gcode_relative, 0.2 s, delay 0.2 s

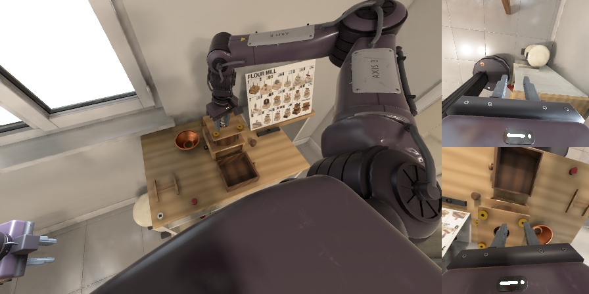R 479 -277 225, 0 0 -100, -10 100 0, 35. L 365 341 211, 1 0 -100, 98 -17 1, 35. Base. Head -33 56. Camera 116 -36 713, 47 -30 -83, -54 -84 0

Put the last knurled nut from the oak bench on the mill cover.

T1 G91 G1 X0.8 Y-35.1 Z-9.5 A0.2 B-0.1 C8.5 S35.5
T2 G91 G1 X0.0 Y-1.0 Z0.3
